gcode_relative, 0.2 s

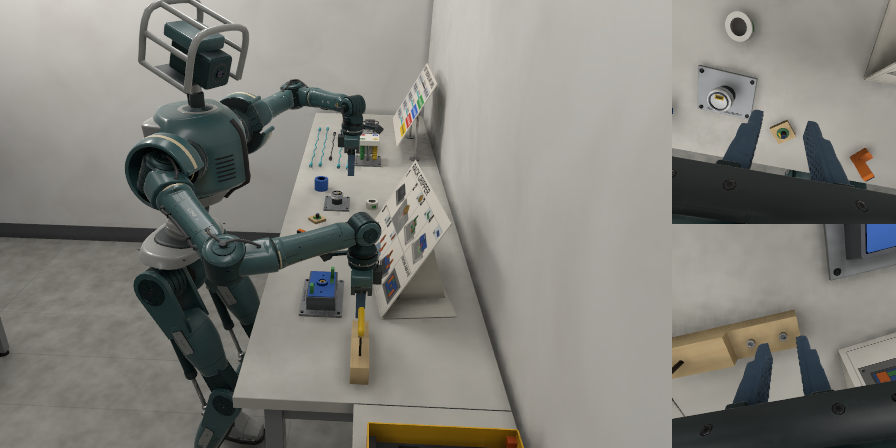R 538 -224 78, 0 0 -100, -24 97 0, 26. L 344 379 178, 0 0 -100, 25 -97 0, 42. Base. Camera 793 -1294 851, -25 86 -45, 96 29 2

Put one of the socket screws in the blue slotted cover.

T1 G91 G1 X1.6 Y-0.9 Z-15.9
